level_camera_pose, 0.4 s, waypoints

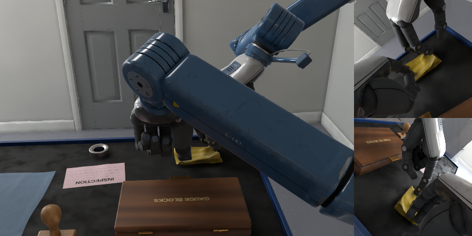R 103 423 769, -1 100 0, -96 -1 -29, 32, tips 21 40 176, 30 93 178, 6 93 178, -18 94 173, -39 97 155. L -15 429 640, 1 99 -10, 5 -10 -99, 0, tips 47 -111 134, 41 -156 172, 8 -57 90, -14 -54 83, -31 -53 77. Camera 453, -1 43 90, 100 2 0
R526606442499600500404499471032t500500500i500500500m500500500r500500500l500500500 L496607410501599490505490401000t500500500i500500500m500500500r500500500l500500500

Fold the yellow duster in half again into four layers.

R521598440499600500404500471032 L496607410501599489505489401000i500501501r501500500
